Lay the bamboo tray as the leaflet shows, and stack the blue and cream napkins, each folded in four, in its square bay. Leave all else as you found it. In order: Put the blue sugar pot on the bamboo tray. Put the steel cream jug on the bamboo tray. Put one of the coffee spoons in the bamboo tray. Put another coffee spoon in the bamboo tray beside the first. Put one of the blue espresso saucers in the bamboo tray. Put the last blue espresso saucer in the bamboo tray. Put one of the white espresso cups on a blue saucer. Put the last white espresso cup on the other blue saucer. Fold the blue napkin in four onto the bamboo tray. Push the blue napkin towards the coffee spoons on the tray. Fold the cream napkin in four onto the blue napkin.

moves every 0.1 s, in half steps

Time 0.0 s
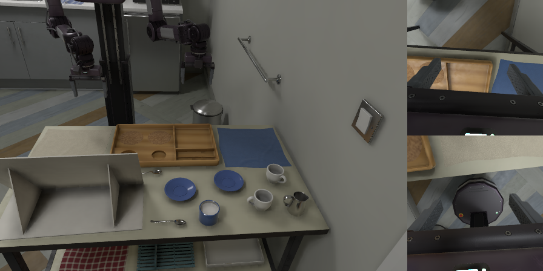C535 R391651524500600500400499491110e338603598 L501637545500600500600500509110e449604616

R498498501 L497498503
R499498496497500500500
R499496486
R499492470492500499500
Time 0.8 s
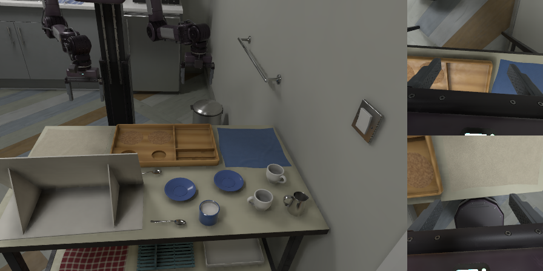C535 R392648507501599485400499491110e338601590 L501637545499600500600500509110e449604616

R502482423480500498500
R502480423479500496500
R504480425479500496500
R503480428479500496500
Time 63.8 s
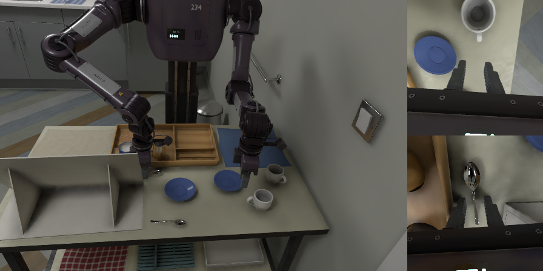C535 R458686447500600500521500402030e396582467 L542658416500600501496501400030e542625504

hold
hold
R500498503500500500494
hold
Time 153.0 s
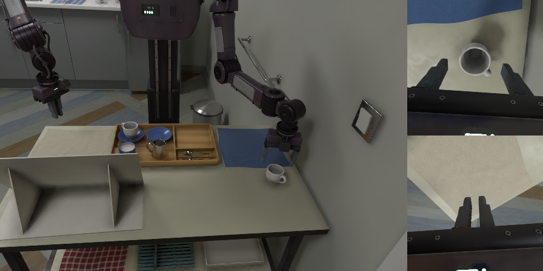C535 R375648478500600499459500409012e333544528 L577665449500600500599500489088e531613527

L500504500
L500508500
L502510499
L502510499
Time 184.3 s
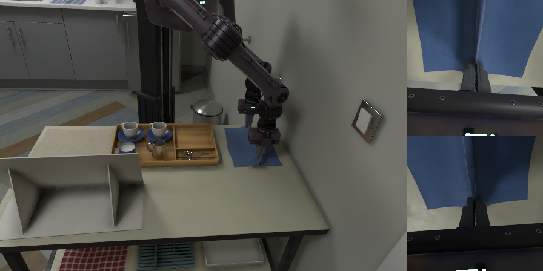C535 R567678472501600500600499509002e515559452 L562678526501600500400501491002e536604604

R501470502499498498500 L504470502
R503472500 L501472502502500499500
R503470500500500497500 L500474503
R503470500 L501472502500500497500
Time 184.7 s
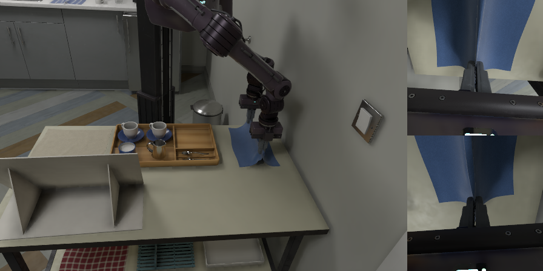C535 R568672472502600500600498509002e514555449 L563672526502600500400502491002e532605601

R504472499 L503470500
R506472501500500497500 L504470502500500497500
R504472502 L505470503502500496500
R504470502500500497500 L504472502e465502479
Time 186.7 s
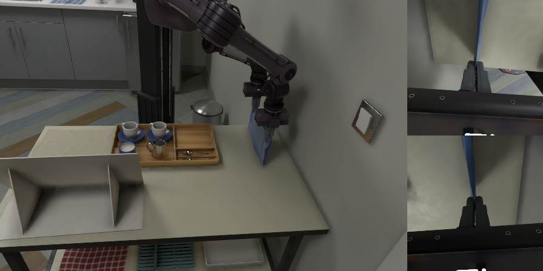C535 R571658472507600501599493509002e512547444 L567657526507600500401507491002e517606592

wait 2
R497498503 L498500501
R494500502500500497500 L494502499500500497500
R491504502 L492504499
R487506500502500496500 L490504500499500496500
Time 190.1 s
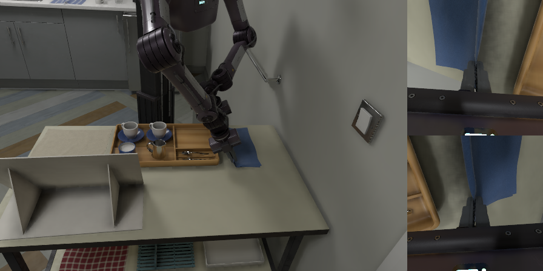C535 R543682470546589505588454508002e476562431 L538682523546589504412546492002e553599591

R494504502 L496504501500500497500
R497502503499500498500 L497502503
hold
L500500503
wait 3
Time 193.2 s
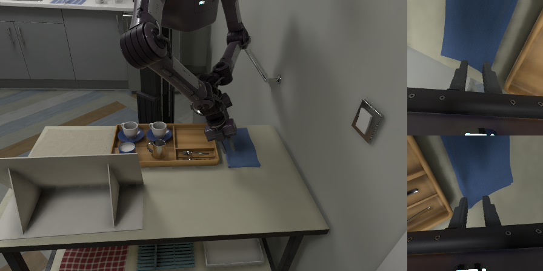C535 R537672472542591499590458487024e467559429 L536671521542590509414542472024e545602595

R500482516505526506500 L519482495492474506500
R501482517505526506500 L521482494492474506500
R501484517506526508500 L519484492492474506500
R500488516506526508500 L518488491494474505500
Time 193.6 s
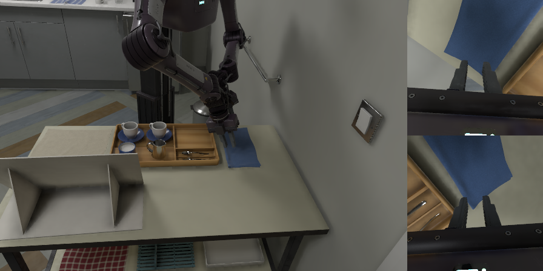C535 R537669475538592496588463470024e468560429 L540668519536593511419537455024e541603597

R498492517506526508536 L517494489494474505536
R498498520506526508500 L517498489491474505500
R496500521505526506500e524516511 L520500489491474505500
R496502521503526507500 L521500488494474505500
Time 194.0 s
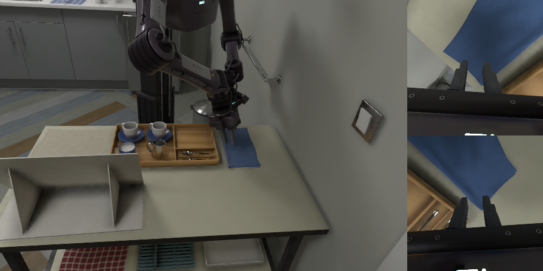C535 R537668479531595493580470448024e471563431 L545667516528595512430529435024e538604597

R498502520506526508500 L518502488492474506500
R498502520506526508500 L518502488492474506500
R496502521505526506500 L518500488494474505500
R496500521505526506500 L520500489493474503500
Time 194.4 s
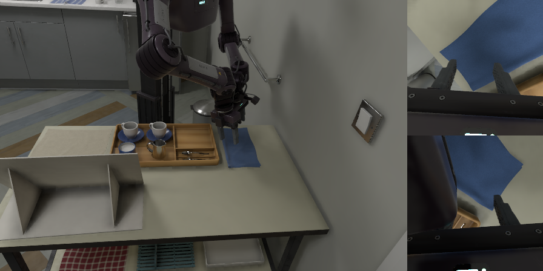C535 R537668482525597492571476434060e475568434 L549668513522597513442523422060e535605594

R495500519506526508500 L521502488491474505500
R498502520506526508500 L520502486492474506500
R497502525505526509500 L519500485492474506500
R497500531503524507500 L519498482494472505500
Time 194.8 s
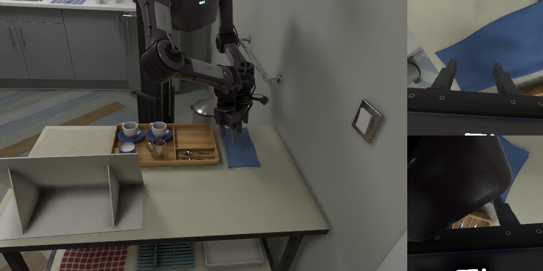C535 R536669485516598493554485417060e477572437 L554669510515599509459514410060e533605593

R494500533503524507500 L521498481495470507500
R493500536501522507500 L518496478498470507500
R498502520499524508500 L516500485499472506500
R497502518503524507500e521512516 L520502486495472504500
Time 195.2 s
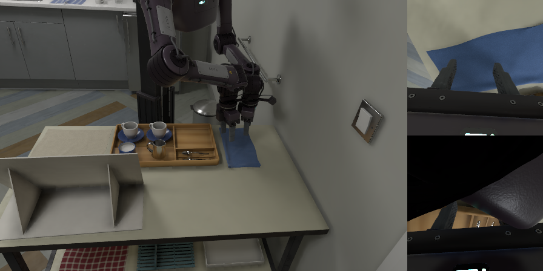C535 R536669491509599495538491408060e481577441 L558669505508599507478509403060e530605588

R497502518503524507500 L518502488494474505500
R498502520502524506500 L517500489494478505500
R497502518504522505500 L515500490495480504500
R497500515504518505500 L515500493495482504500
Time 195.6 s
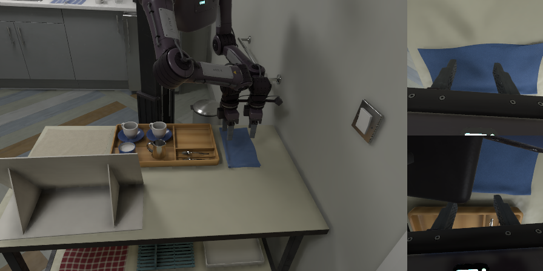C535 R535670495504600497521496402060e483579444 L562670502503600504496504400060e529605584

R497500513504516505500 L512500493494482502500
R497500513504512505500 L509500495496486501500
R498500510503510503500 L507500497497490503500
R498500507501508502500 L506500498
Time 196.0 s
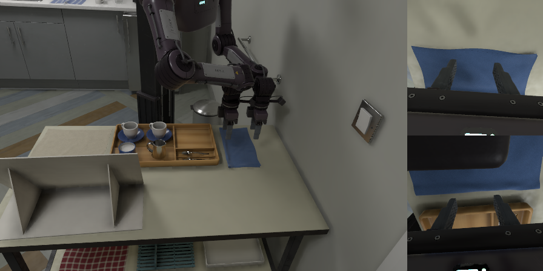C535 R535670497501600499511499401060e484581446 L565670501500600501507501400060e529605583

L503498500498496501500
hold
R500498503 L498498501
hold
hold
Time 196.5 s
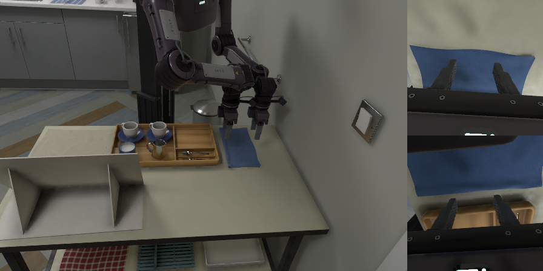C535 R535670497500600500509499400060e484581446 L565670500500600500509500400060e529605582

R501506502 L498506501500498500500
R504514499 L496516501
R504524499500498500500 L490524500500498500500
R506528501500496500500 L488528502499496498500
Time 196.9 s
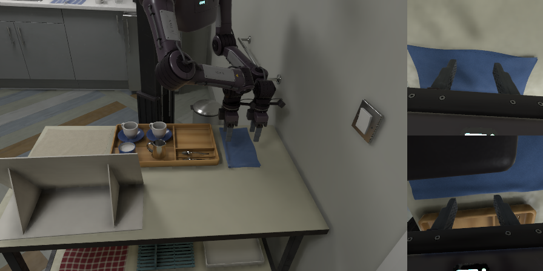C535 R536672497500600499510499400060e485582447 L565672500500600500510500400060e529605582

R506530501500496500500 L490530500499496498500
R506530501 L491530502
R503530500500498500500 L496528501
R501528502 L496528501e500496490
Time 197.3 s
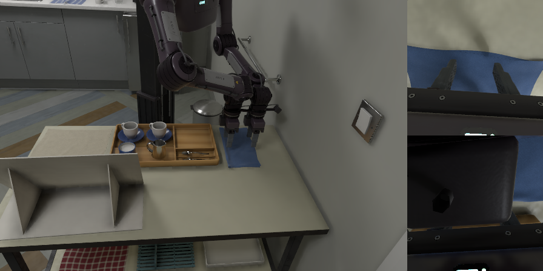C535 R537681497500600500512500401060e486583449 L563680500500600500512500401060e530604581

R500522503 L497524503
R498516501 L498516504
R497508500 L500506503
hold
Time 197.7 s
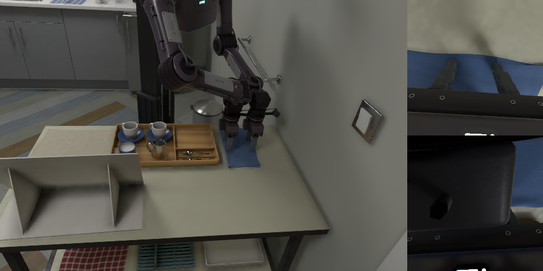C535 R537685497500600500512500401060e486584450 L562684500500600500512500401060e530604581

L500500503500498500500
hold
hold
R501502502 L498500501
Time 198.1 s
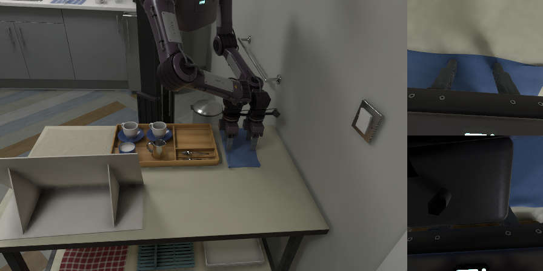C535 R537684497500600500512500401060e485584450 L562684500500600500513500401060e530604581

R500504503 L498502501
R498504504 L498504501
R498504501 L500506503
R498504501 L500506503
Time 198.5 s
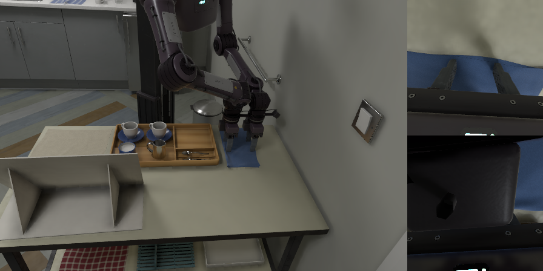C535 R537686497500600500512500401060e486584451 L562685500500600500513500401060e530604580

R498504501 L500506503
R498504501
hold
R498506501
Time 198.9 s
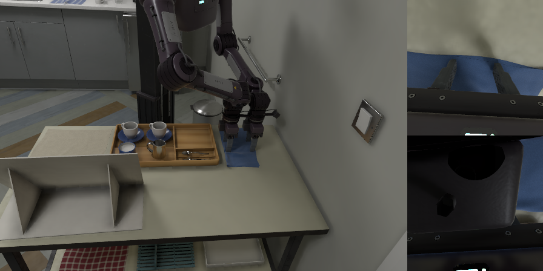C535 R537686497500600500512500401060e486585451 L562685500500600500513500401060e530604580

R498504501 L500504503
hold
R498504501500500500490 L500504503500500500490
R498504501500500500490 L498504504500500500490
R498504501500500500490 L500504503500500500490
hold
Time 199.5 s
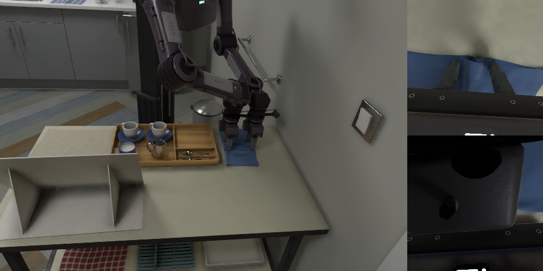C535 R537686497500600500512500401050e486585451 L562685500500600500512500401050e530604580

R498502501
hold
R498504501500500500493 L498504504500500500493
hold
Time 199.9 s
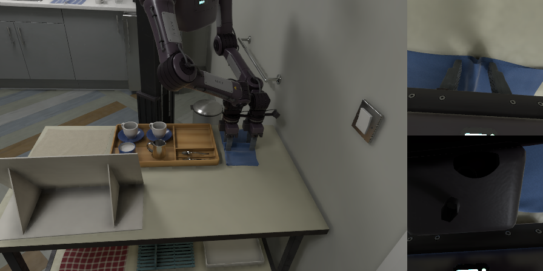C535 R537686497500600500513500401043e486585451 L562685500501600500512500401043e530604580

hold
hold
R498504501500500500492 L498506504498500501492
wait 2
L500504503
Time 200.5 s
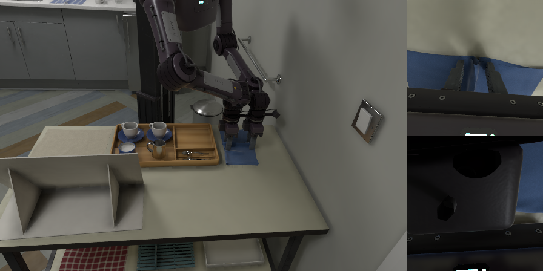C535 R537686497501600500513500401036e486585451 L562685500500600500512500401035e530604580

R497504500498500501492 L500504503500500500493
hold
R498504501500500500500 L499506506
hold
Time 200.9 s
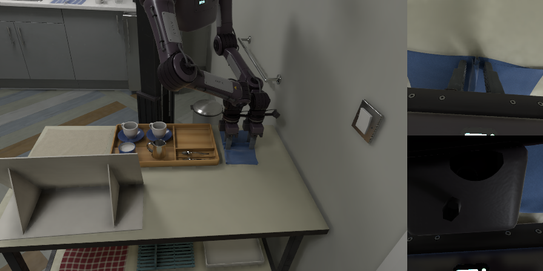C535 R537686497500600499513499401028e486585451 L562685500500600500512500401028e530604580

R497504500500500500493 L498504504501500502492
hold
L500506503
hold
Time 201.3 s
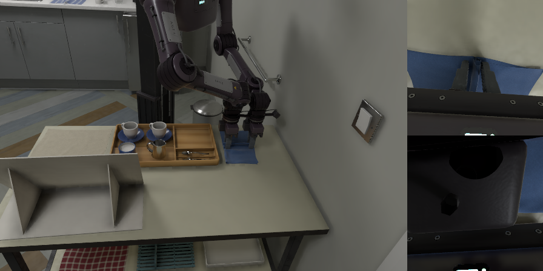C535 R537686497500600500513500401021e486585451 L562685500500600500512500401020e530604580

R498504501500500500492 L500504503500500500492
hold
hold
hold
R498504501498500501495 L498506504500500500495
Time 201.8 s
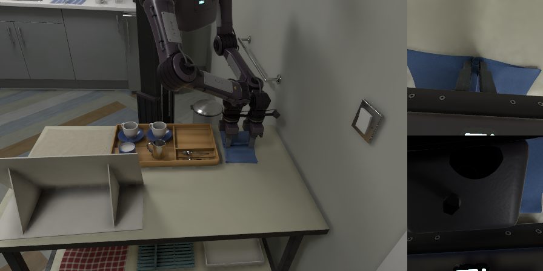C535 R537686497500600500513500401013e486585451 L562685500500600500512500401013e530604580

hold
L501504504
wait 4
L500506503
hold
hold
L501504504
hold
L500504503500500500495
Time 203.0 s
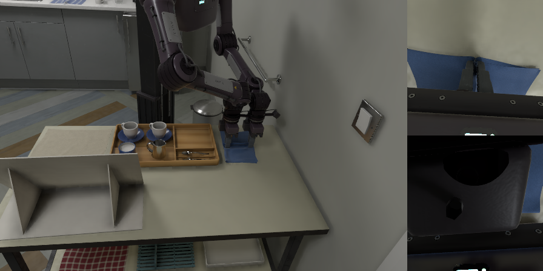C535 R537686497500600499513499401007e486585451 L562685500500600500512500401006e530604580

hold
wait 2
L500506503
hold
L501504504
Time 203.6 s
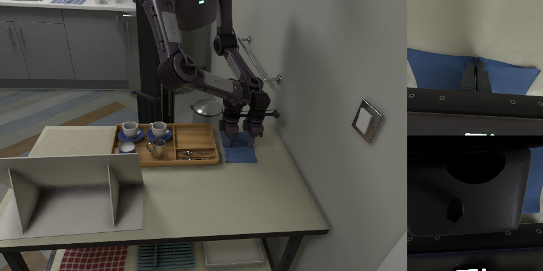C535 R537686497500600499513499401007e486585451 L562685500500600500512500401003e531604580

hold
hold
hold
hold
L500506503
hold
hold
L500504503
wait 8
L500506503
hold
hold
L501504504
hold
hold
hold
hold
L500506503
hold
hold
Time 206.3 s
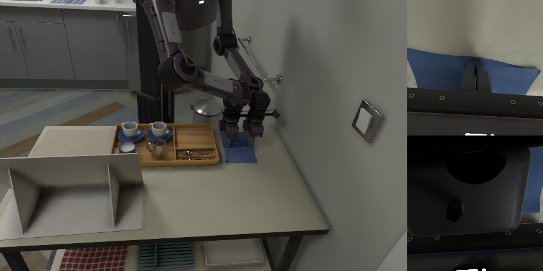C535 R537686497500600499513499401007e486585451 L562685500500600500512500401003e531604580

L500504503
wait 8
L500506503
hold
hold
hold
hold
hold
R497504500500500500497
hold
hold
R497504500500500500504
hold
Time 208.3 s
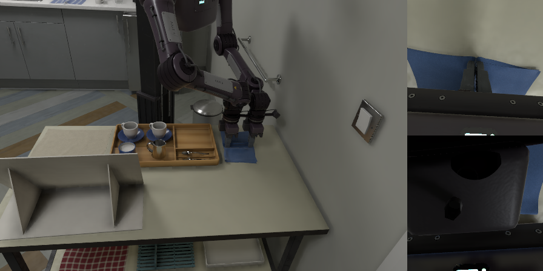C535 R537686497500600500513500401003e486585451 L562685500500600500512500401003e531604580

R497504500500500500504
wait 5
R497502500 L501504504
R500498500 L501502504
R500494500 L500496503
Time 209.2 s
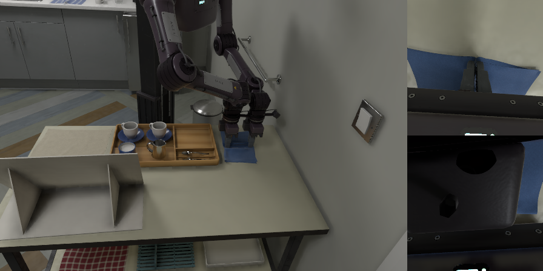C535 R538686497500600500513500401003e486585451 L562685500500600500512500401003e530604580

R498488501 L500490503
R498482501 L498484504
R498478501 L498478504
R497476503 L500474503
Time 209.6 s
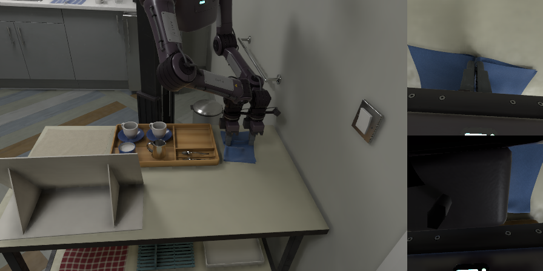C535 R538682496500600500513500401003e485584450 L562682500500600500512500401003e530604581

R500472503 L500474503
R498470501 L500472503
R498470501 L500468503
R497468503 L498466501
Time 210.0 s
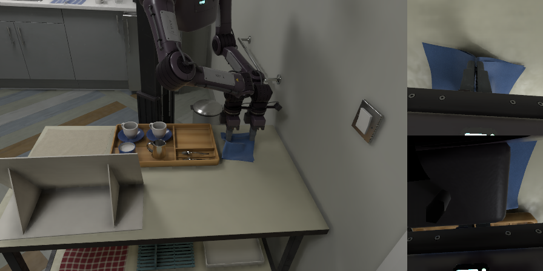C535 R538676496501600500513500401003e485582448 L562676500500600500512500401003e529604582

R497468503 L500468500
R498468501 L500468500
R498468501 L500468500
R498466501498498501500 L500468503500496500500
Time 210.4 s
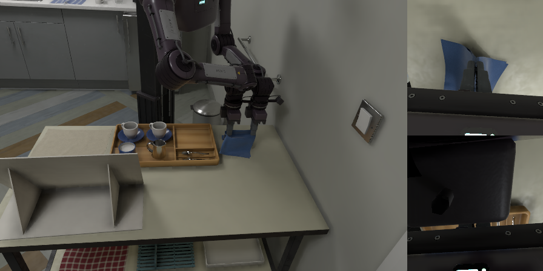C535 R537669496501600500513500401003e485581447 L562668500500600500512500401003e527605582

R499466498498492501500e518478488 L499468506500492500500
R500468497500486500500e525466480 L499468508500486500500
R501468494501480502500e524464478 L499468514500480500500
R499468493500476503500e523462481 L497468515500476500500
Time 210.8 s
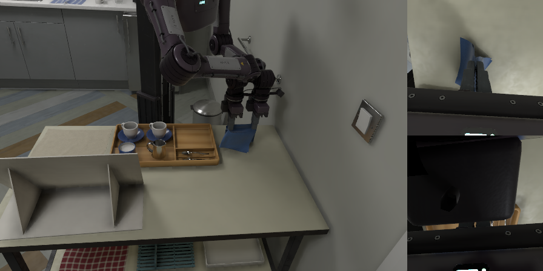C535 R538661495500600500523500403003e489575443 L562661501500600500523500403003e525605584

R499468493498474501500e522460482 L496468514500474500500
R502470493500474500500e522458482 L493468513500474500500
R502472493500476500500e520460484 L493470511502476499500
R502474493500480500500e516466487 L496472508502480499500
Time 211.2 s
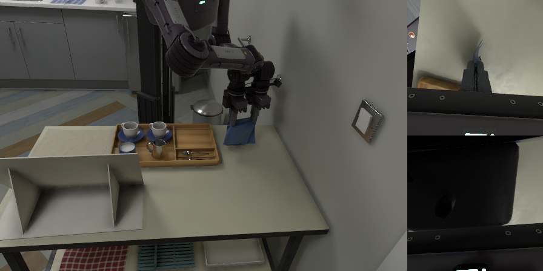C535 R538656493500600499539499408003e493566439 L561655503500600500539500408003e524606586

R503476495500486500500e511472491 L498476507500486500500
R500478497500492500500e511476494 L498480507500492500500
R499482498498494501500e508482494 L498484504500496500500
R500488500e510484497 L498490504500498500500
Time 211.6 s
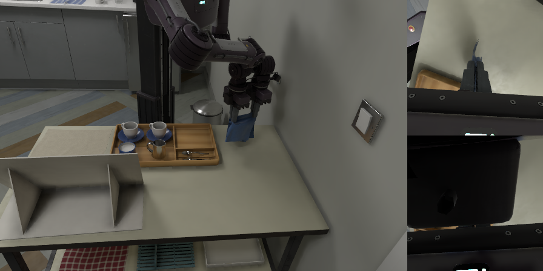C535 R539650492501600499548499413003e495560437 L561650504500600500548500412003e524606586

R500494503e510484497 L500492503
R498496504e506490498
hold
R498498501500500500500
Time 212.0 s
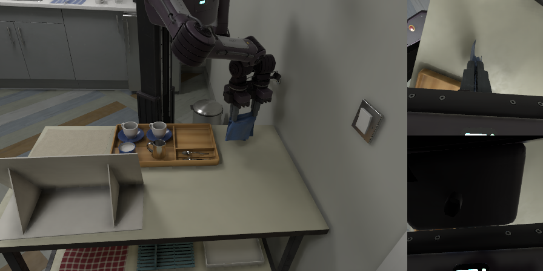C535 R539649492500600499549499413003e497558437 L561649504500600500548500412003e524605586

hold
hold
hold
hold
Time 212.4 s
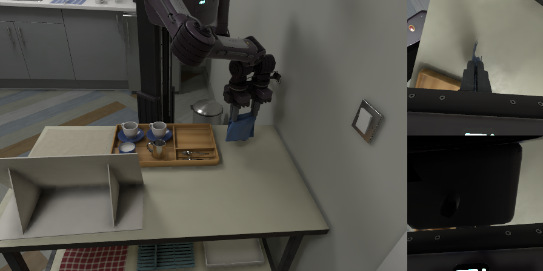C535 R539649492500600499549499413003e496558437 L561649504500600500548500412003e524606586

hold
hold
hold
hold
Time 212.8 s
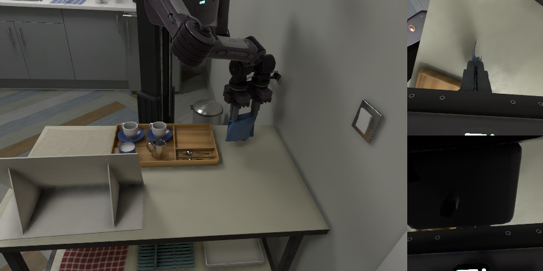C535 R539649492500600499549499413003e496558437 L561649504500600500548500412003e524606586

hold
hold
hold
hold
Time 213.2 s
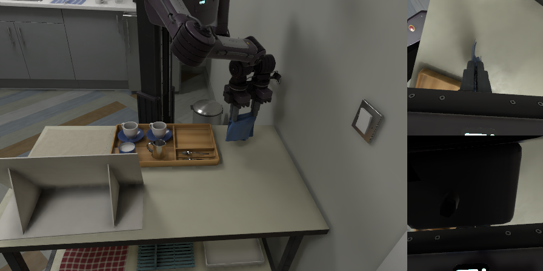C535 R539649492500600499549499413003e496558437 L561649504500600500548500412003e524606586

hold
hold
hold
hold
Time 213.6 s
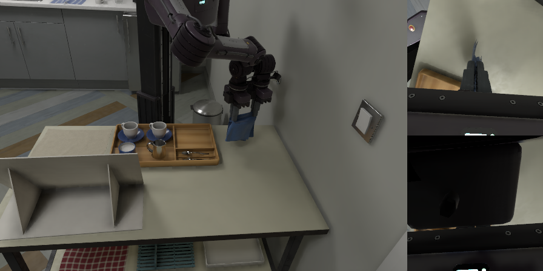C535 R539649492500600499549499413003e496558437 L561649504500600500548500412003e524606586

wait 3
B499500497
B495499486
B490499471
R494498502 B484498456
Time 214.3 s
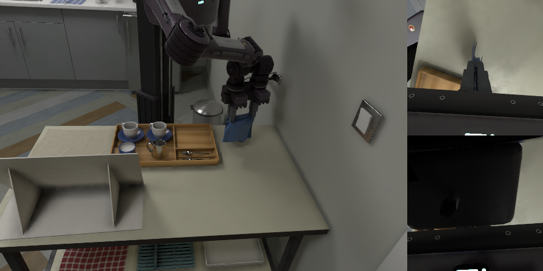C535 R535649490500600499545500411003e489558437 L557649501499600500544500410003e523606585

B480498444
B477498436
B476498434
B477497435
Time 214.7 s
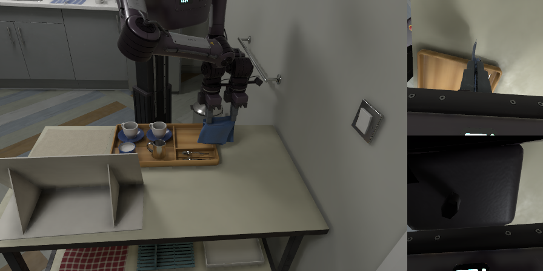C535 R514649486500600499530499404003e458558441 L538649493500600500529500404003e519606581

B479498440
B483498450
B487499463
B493499479
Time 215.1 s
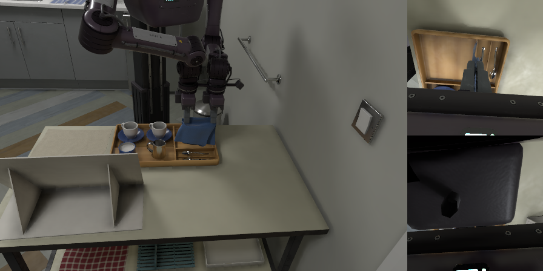C535 R492649484500600499512499401003e433558449 L517649487500600500511500401003e515605577

hold
hold
hold
hold
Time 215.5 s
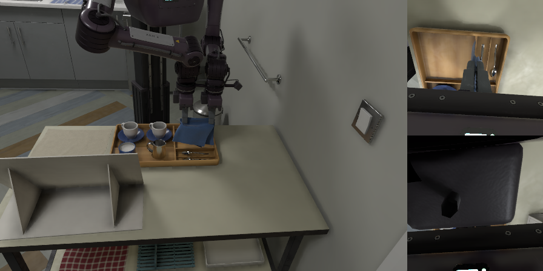C535 R492650483500600499511499401003e431558450 L517649486500600501510501401003e515605576

hold
hold
hold
hold
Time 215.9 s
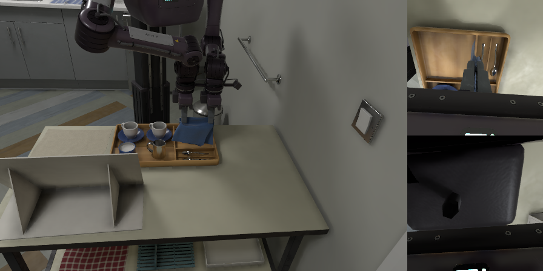C535 R491649484500600499511499401003e431558450 L516649486500600500510500400003e515606576

hold
hold
hold
hold
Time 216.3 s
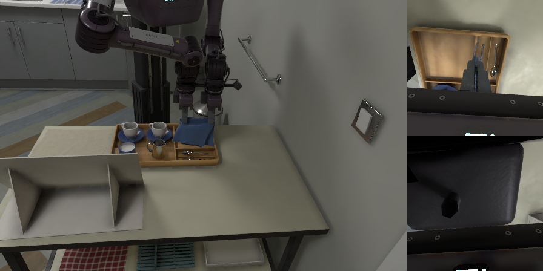C535 R492649484500600499511499401003e431558450 L517649486500600500510500401003e515606576

hold
hold
hold
hold
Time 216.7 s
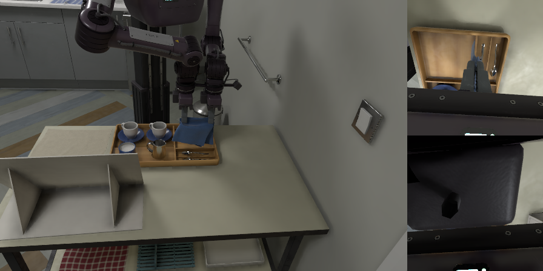C535 R491649484500600499511499401003e431558450 L516649486500600500510500401003e515606576

hold
hold
hold
hold
